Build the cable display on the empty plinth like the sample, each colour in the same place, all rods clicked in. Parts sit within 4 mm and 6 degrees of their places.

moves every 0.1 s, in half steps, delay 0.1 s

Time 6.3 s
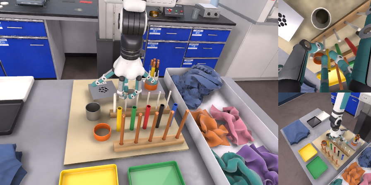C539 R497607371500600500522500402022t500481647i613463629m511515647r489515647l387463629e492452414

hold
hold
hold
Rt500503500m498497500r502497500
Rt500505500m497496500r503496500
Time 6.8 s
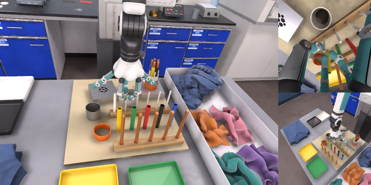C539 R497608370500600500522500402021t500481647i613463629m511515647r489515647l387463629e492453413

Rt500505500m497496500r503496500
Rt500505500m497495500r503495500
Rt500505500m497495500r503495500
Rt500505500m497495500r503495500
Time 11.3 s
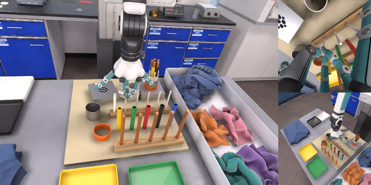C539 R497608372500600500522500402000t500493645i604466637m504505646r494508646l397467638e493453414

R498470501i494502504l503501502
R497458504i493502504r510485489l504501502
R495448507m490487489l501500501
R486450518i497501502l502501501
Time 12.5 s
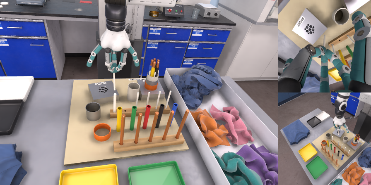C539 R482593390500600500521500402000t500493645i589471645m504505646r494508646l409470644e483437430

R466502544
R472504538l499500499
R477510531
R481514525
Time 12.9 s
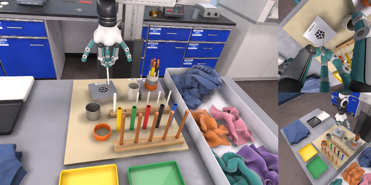C539 R475594399500600500521500402000t500493645i589471645m504505646r494508646l410471645e479435432

R486516518l502500500
R491514513
R494508510
R495502507
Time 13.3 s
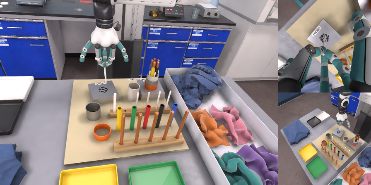C539 R472598403500600500521500402000t500493645i589471645m504505646r494508646l411471645e477437430

hold
R499500503
hold
hold
R499502503498500501500
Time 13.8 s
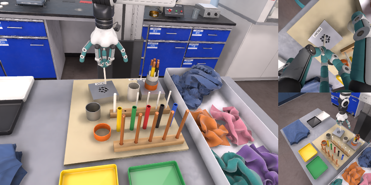C539 R472598404500600500521500402000t500493645i589471645m504505646r494508646l412471645e476437430

R501504502
R501506502497500504500
R499508503496500506500
R502508504
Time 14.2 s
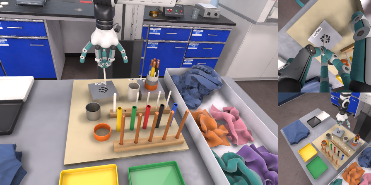C539 R472599404499600499521499402000t500493645i589471645m503505646r494508646l412471645e477438429

R502508504497500504500
R501506502
R504504503498500501500
Rt499516489m491488490r510483487
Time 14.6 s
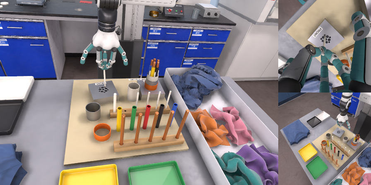C539 R472601404496600497521498402000t500493645i589471645m503505646r494508646l412471645e478439427

hold
Rt499516489
Rt499516489
Rt499516489
R497500504t499516489
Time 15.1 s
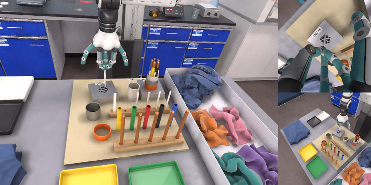C539 R473601404496600496521497402000t500493645i589471645m503505646r493508646l412471645e478439427

R495500504t499516489m492488490
Rt499516489
R496500502t498516489
Rt498516489m492489491
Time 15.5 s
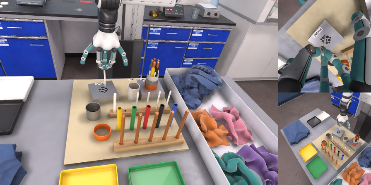C539 R472602404496600496521497402000t500493645i589471645m503505645r493508646l412471645e478439427

Rt498516489
Rt498516489
Rt498516489
Rt498516490
R496498502t498516490
R496500502t498516489
R496502502t498516489
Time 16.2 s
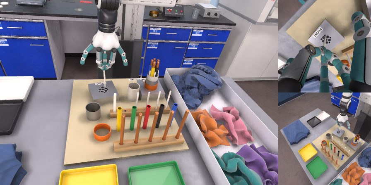C539 R472602404496600496521497402000t500492646i589471645m503505645r493507646l412471645e477439426

R498502501t498516489m493490492
R499498503t498518487m492488490r512481485
R499498503t498520486m491487489r513480484
Rt498520486r513480483
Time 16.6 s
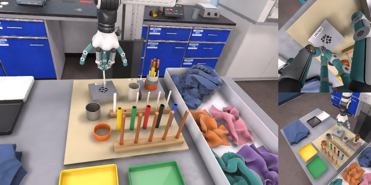C539 R472602404496600496521497402000t500493646i589471645m503505645r493507646l412471645e477440426

Rt498519486
Rt498519486
Rt498519486
Rt498518487m492488491r512481484
R498500501t498515490i499500500m494490493r511482486
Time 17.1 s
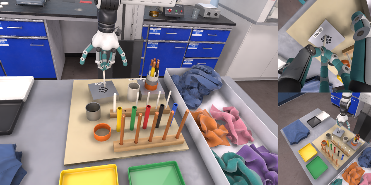C539 R472602404496600496521497402000t500493645i589471645m503505645r493507646l412471645e477440426

R498502501t498516490
R501504502t498516490
R501506502t498516489i501500500
R501506502t498516489m494491493
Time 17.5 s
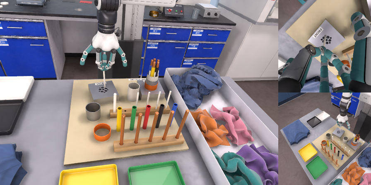C539 R472603404496600497521497402000t500492646i588471645m503504646r493507646l412471645e477440426

R501504502t498517489
R503504501t497516489
R503506501t497516489
R503508501t497516489
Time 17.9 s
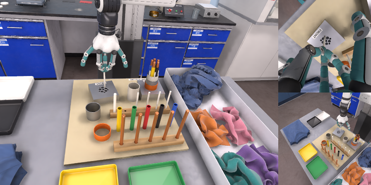C539 R472604404496600497521498402000t500492646i589471645m503504646r493507646l412471645e477441424

R501508502t497516489
R498508501t497516489r512482485
R498508501t497516489
R499508503t497518488m493490492r513480484
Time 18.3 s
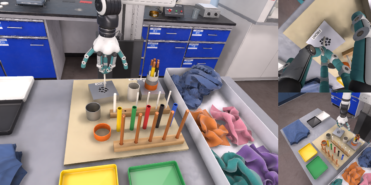C539 R473606404496600497521498402000t500493645i589471645m503504645r494507646l412471645e477443422

R498498501t497521485m492488490r514478482
Rt497522484m491487489r514478480
R498500501t497522484r515477480
Rt497522484m492487490
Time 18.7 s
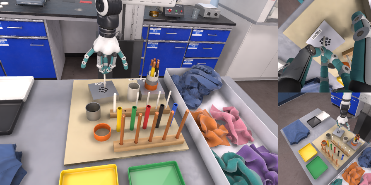C539 R473606404496600496521497402000t500493645i589471645m503504645r494507646l412471645e477443422

Rt497522484m492488490
Rt497522484
Rt497523482m491487489r515477478
Rt497523482
Rt497523482
Rt497518488i499500500m494491494r513480483l500501501
R497498504t497515490m496493495r512481485
Rt497517488m495492494r513480483
R499498503t497516489m495493494r512481484
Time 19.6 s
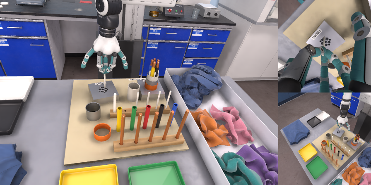C539 R473606404496600496521497402000t500493645i588471645m503504646r494508646l411471645e477443422

R499496503t497517488m495492494r513480483
Rt497516489m495493495r512480484
R499498503t497519487m494491493r513479482
Rt497520486i501500500m493490492r514478481
Rt497520486l500499499
Rt497520486
Rt497519486m494490493
Rt497519486l499500500
R496498502t498516489m495492494r512481485
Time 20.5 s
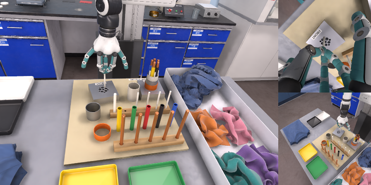C539 R473606404496600496521497402000t500493645i589471645m503504645r494508646l412471645e477443423

Rt499506496m498497498r505493495
Rt500499500m500501500r500501500l501500500
hold
Rm500500499r499500499
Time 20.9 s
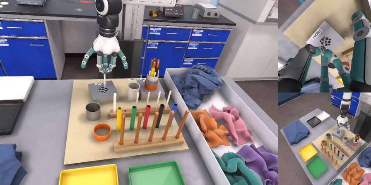C539 R473606404496600496521497402002t500491646i589471645m504505646r493509646l412471645e477443423

Rt500500499m500500499r499500499
Rt500498499i502499499m502502499r498501499l498499499
Rt500493500i508497496m505507500r496505500l492497496
Rt500490500i513496492m506509500r496506500l487496493
Rt500494501i516495489m504507501r498504501l483495490
Ri513496491r500501501l485496490
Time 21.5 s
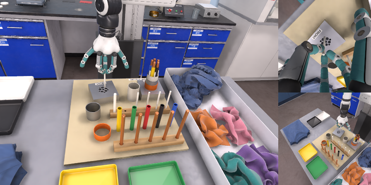C539 R472606404496600496521497402015t500484645i596469642m508511645r490513646l405469642e477443423

R499492503t500500501i510497492m501501501l489497492
R499482503i506498495l494498494
R500472500i503499497
R499468498l497499497
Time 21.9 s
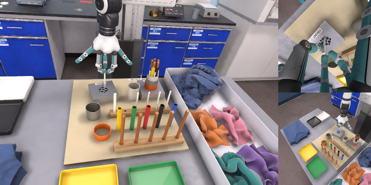C539 R472604404495600496521497402020t500482647i609465633m511515646r489514647l389464631e478441424

R506466495502500499500l498499498
R523464482i503499496
R539468470502500499500l496499496
R549482458l496499496
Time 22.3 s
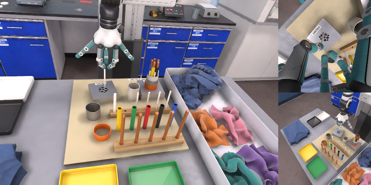C539 R475597402495600496521497402020t500482647i610464632m511515646r490514647l390464632e480436430

R554494451503500496500i502499498
R556500446
R558500445503498496500
R557498448i504499496
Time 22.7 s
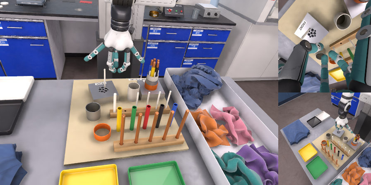C539 R486595391496600498521499402020t500482647i609465633m511515646r490514647l390464632e487437429

R555498453500500496500
R551498455500500496500
R546502457501500497500i502499498
R538512464501500497500
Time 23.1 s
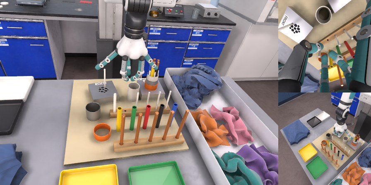C539 R499595380498600499521500402020t500482647i610465632m511515646r490514647l390464632e493441425

R530524474
R519532484i504499496
R511536490
R503532496
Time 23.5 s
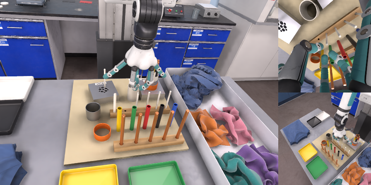C539 R506600374499600500521500402020t500482647i610464632m511515646r490514647l390464632e497446420

R498526501
R497522504
R499518503
R500512504
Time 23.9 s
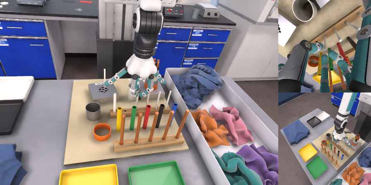C539 R507606373499600500521500402020t500482647i610465632m511515646r490514647l390464632e499451416

R499508503
hold
hold
hold
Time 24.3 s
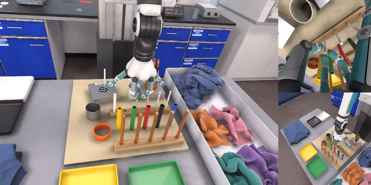C539 R507609374499600500521500402020t500482647i610465632m511515646r490514647l390464632e499453414

Rt500503500i503499497m499498500r502498500l497499497
Rt500505500m497496500r503496500
Rt500505500r503496500
Rt500505500m497496500r503496500l498499498
Rt500505500m497496500r503496500
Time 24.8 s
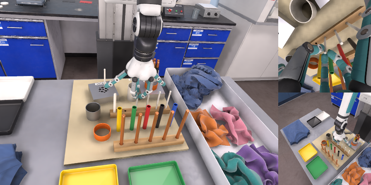C539 R507608374499600500521500402011t500487647i610465632m508511647r492511647l389464631e499453414

Rt500505500m497496500r503495500
Rt500505500m496496500r504495500
Rt500500499m499499499r505494501
Rt500505497i502499498m497495497r503497497l499500499
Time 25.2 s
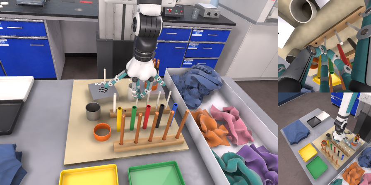C539 R507608374499600500521500402003t500491648i610464632m507509648r494507648l389464631e499453414

Rt500510494i499500501m494492494r505493493l502501502
Rt500511494i495501504l505502505
Ri493502505l507502506
Rt500509495i493502505r505494495l507502506
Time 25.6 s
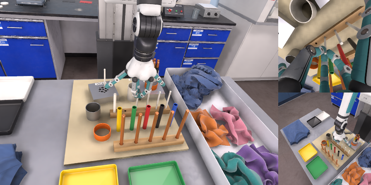C539 R507609374499600500521500402002t500492646i607465634m506508647r495506647l392465634e499453414

Ri494502505m495492495l506502504
Ri494502504l504501503
R499496503i494502504l504501503
R497490504l504502503
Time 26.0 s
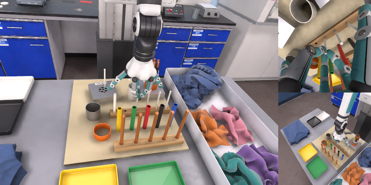C539 R507608374499600500521500402002t500492646i599468640m506508647r495506647l399467639e499453414

R496482502i496501502l501501501
R496474500
R496464502i496501502
R498452505i496501502
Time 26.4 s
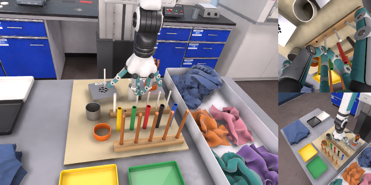C539 R507604374500600500521500402002t500492646i594469643m506508647r495506647l400468640e498450416

R492448511
R476456523i497501501m495491494r504495496
R457472535
R441488538
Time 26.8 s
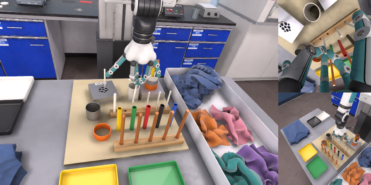C539 R503595377500600500521500402002t500492646i590470645m506508647r495506647l400468640e496443423

R435498541
R433504541
R436504542
R440504541
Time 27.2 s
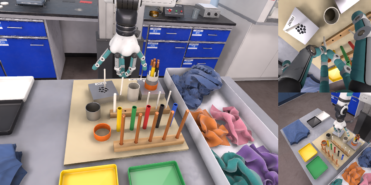C539 R490595385500600500521500402002t500492646i590471645m507508647r495506647l400468640e489439427

R443502539m495491494
R447502533
R450502529i499501500
R456500528
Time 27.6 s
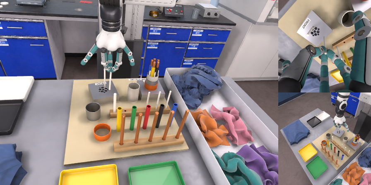C539 R478595393500600500521500402002t500492646i589471645m507508647r495506647l400468640e482437429

R462500527
R467502523
R470506521
R477512518
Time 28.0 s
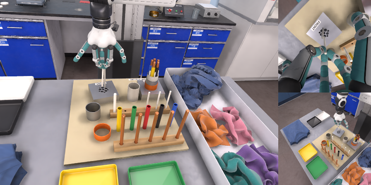C539 R470596398500600500521500402002t500492646i588472645m507508647r495506647l400468640e476437430

R484516517
R489516514
R492514511
R492510506
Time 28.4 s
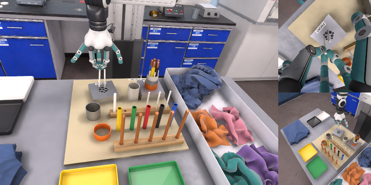C539 R467600401500600500521500402002t500492646i588471645m507508647r495506646l400468640e473439428

R493506504
R497502504r504496497
hold
hold
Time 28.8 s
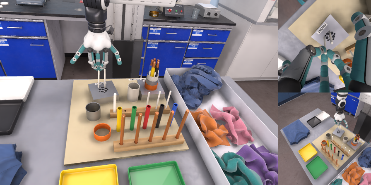C539 R466601401500600500521500402002t500492646i588471645m507508647r495506647l400468640e472440427

R501500502
R504500503
R506500504
R505500506
R503500505
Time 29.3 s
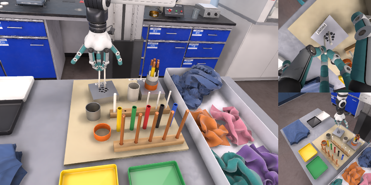C539 R467601402500600500521500402002t500492646i588471645m507508647r495506647l400468640e472440427

R502500504
hold
hold
hold
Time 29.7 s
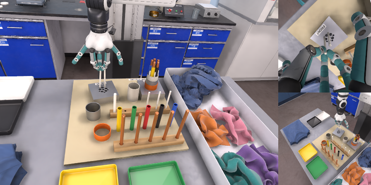C539 R467602402500600500521500402002t500492646i588471645m507508647r495506647l400468640e473440426

hold
R498500501
R498502501
R498502501
R500504500
R500504500
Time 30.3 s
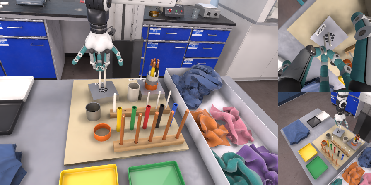C539 R467602402500600500521500402002t500492646i588471645m507508647r495506647l400468640e473441426

R498504501t501509494m495490493r503497497
R495504503
R495504503
R494506501
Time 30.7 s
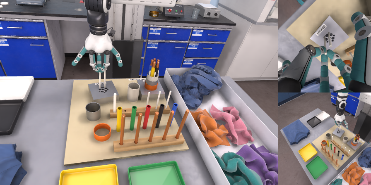C539 R467603402500600500521500402002t500492646i588471645m507508646r495507646l400468640e472442425

R496506500
R497506499
R498506501
R499508503
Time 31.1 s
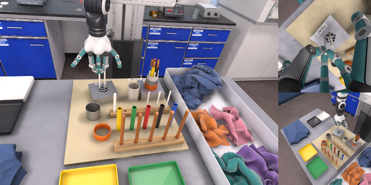C539 R466605401500600500521500402002t500492646i588471645m507508646r495507646l400468640e471443424

R501508502
R501506502
R499508503t501510494m494490493r504496497
R499510503t501511493m493489493r505495497
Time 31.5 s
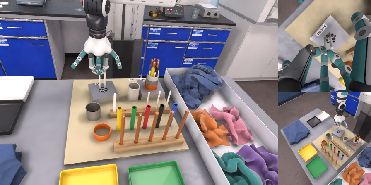C539 R466606401500600500521500402001t500492646i588471645m507508646r495506646l400468640e471444422

R501498502t501512492m493488492r506494496
Rt501512493
Rt501512493
Rt501512493
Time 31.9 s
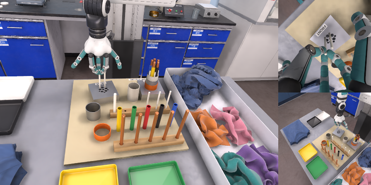C539 R466606401500600500521500402001t500493646i588471645m507508646r495506646l400468640e471444422

Rt501512493m492488492
Rt501512493
Rt501512493
Rt501512492
R499498503t501512492
Rt501512493
R500500500t501511493r505495496
Rt501508495m493490494r503497498
R498498501t501509494m493489493
Rt501511493r505495496
Rt501511493m492488492
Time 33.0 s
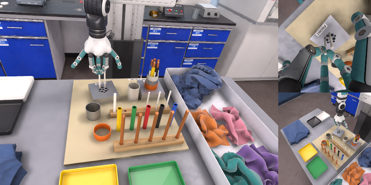C539 R466606401500600500521500402002t500492646i588471645m507508647r495507647l400468640e471444423

Rt501509495m493490493r503497498
R499496503t501509495
Rt501509495
R501496502t501510494
R501498502t501511493m493489492r505495496
Rt501511493
R498498501t501511493
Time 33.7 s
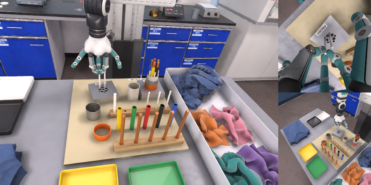C539 R466606401500600500521500402002t500492646i588471645m507508646r495507647l400468640e471444423

Rt502511494
Rt502511494r504496497
Rt502511493m492489492
Rt501509494m493490493r503498498
R501496502t501509494
Rt501509495
Rt502510494r504497497
R499498503t502511493m492489492r505495496
Rt502511493
Rt502511493r504496497
Rt502511493
Rt502511494
Rt502511494
Rt501506497m496494496r502498499
Rt500501500m500499500r501500500
Rt500499500m500501500r500501500
Rt500499499
Rt500499499m500500499r499501499
